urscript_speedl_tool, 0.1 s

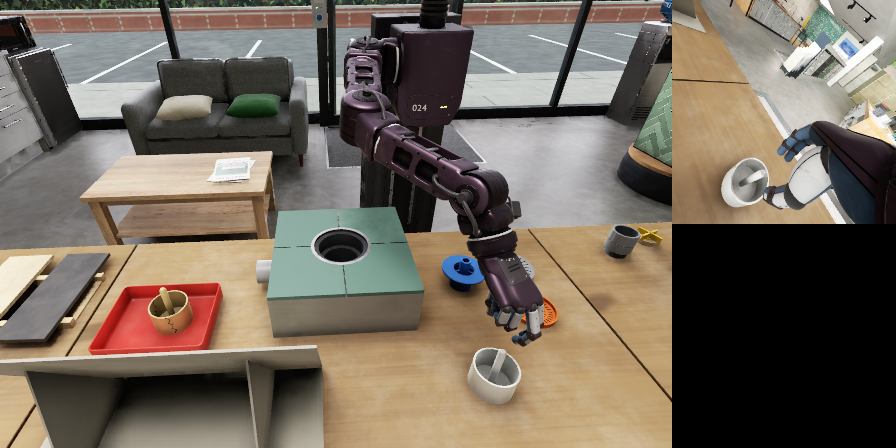R 251 433 361, 0 100 0, 45 1 -89, 40, tips 12 13 105, 20 65 105, 5 66 105, -9 34 55, -18 33 50. Base. Camera 567, -1 57 82, 100 1 0

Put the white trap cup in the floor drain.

speedl(in_tool([0.003, 0.008, 0.012, 0.00, 0.00, 0.00]), a=5)
rq_move(129)
set_thumb([0.000, 0.000, 0.000])
set_index([0.000, 0.000, 0.000])
set_middle([0.000, 0.000, 0.000])
set_ring([0.000, 0.000, 0.000])
set_little([0.000, 0.000, 0.000])
set_base([0.000, 0.000, 0.00])
